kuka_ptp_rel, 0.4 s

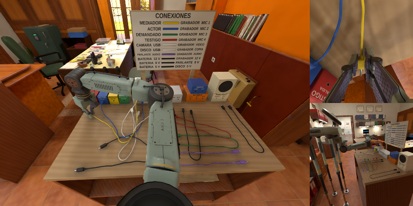R joints 9 96 -84 91 92 -85 19, 690 375 34, 9 19 -98, -89 45 0, 14. Torso joints 619. Base. Head 0 41. Camera 240 0 507, 75 0 -66, 0 -100 0

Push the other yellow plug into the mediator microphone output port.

PTP_REL {A1 0.97, A2 2.80, A3 2.78, A4 0.76, A5 1.69, A6 -2.99, A7 6.41}
GRIP(9.1)
